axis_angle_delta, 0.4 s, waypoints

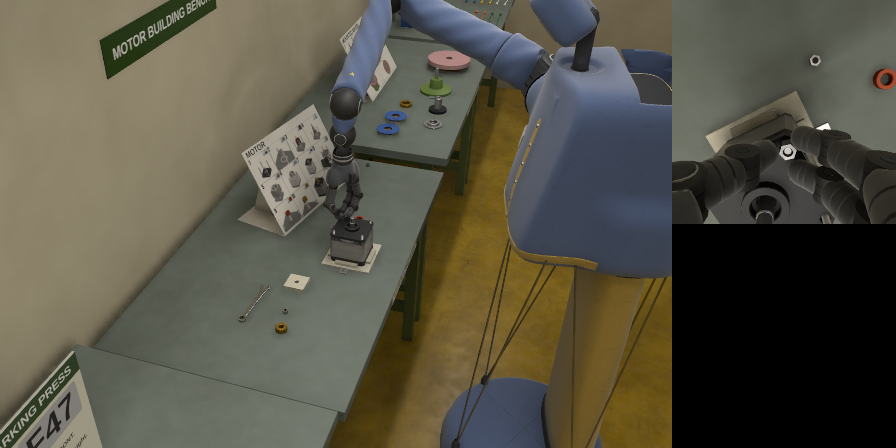R 647 -124 131, 0 0 -100, -65 -76 0, 9, tips 0 -17 177, 15 15 178, -15 15 178. Base. Camera 417 1676 1319, 11 -82 -56, -99 -14 0

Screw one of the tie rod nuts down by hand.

position: -0.3 0.1 0.0; rotation: 0.00 0.00 1.00 46.2; gripper: 0.9; thumb: 0.0 0.0 0.0; index: 0.0 0.1 0.1; middle: 0.0 0.0 0.0
base: 0.0 0.0 0.0
